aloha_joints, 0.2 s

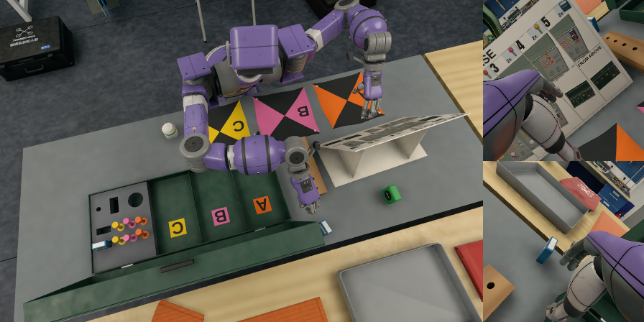R joints 140 18 -88 91 69 -82 68, 601 29 133, -1 0 -100, 99 11 -1, 66, tips 15 6 124, 24 87 125, 6 87 125, -10 40 66. L joints 122 118 -58 134 105 -72 10, 338 378 152, 0 0 -100, -98 17 0, 96, tips 15 12 123, 21 -106 124, 4 -106 125, -13 -107 122. Torso joints 253. Base. Camera 749 -231 1022, -36 11 -93, 33 94 -2
[2.137, 2.053, -1.012, 2.338, 1.837, -1.253, 0.183, 1.00, 0.015, 0.012, 0.123, 0.021, -0.106, 0.124, 0.004, -0.106, 0.125, -0.013, -0.107, 0.122, 2.447, 0.322, -1.533, 1.593, 1.207, -1.428, 1.189, 0.68, 0.015, 0.006, 0.124, 0.024, 0.087, 0.125, 0.006, 0.087, 0.125, -0.010, 0.040, 0.066, 0.253, 0.000, 0.000, 0.000]

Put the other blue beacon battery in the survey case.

[2.137, 2.053, -1.014, 2.338, 1.837, -1.251, 0.183, 1.00, 0.015, 0.012, 0.123, 0.021, -0.106, 0.124, 0.004, -0.106, 0.125, -0.013, -0.107, 0.122, 2.412, 0.192, -1.533, 1.363, 1.183, -1.362, 1.082, 0.69, 0.015, 0.006, 0.124, 0.024, 0.087, 0.125, 0.006, 0.087, 0.125, -0.010, 0.040, 0.066, 0.253, 0.000, 0.000, 0.000]
